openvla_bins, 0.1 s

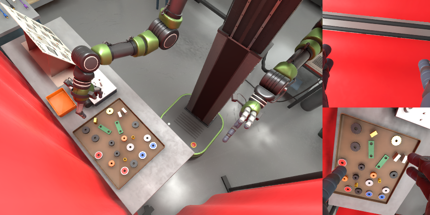R -298 -11 852, -7 42 90, 40 -82 41, 92, tips 0 -55 146, 12 54 147, -12 54 147. L 252 82 692, -66 62 -43, -12 47 87, 126, tips 0 75 145, 12 -74 147, -12 -74 147. Base. Camera 1857, 7 -43 -90

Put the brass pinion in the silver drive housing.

131 128 145 127 132 135 146 128 130 128 128 126 128 128 126 128 128 128 128 128 128 128 255 128 128 128 128 128 128 128 128 128 128 128 128
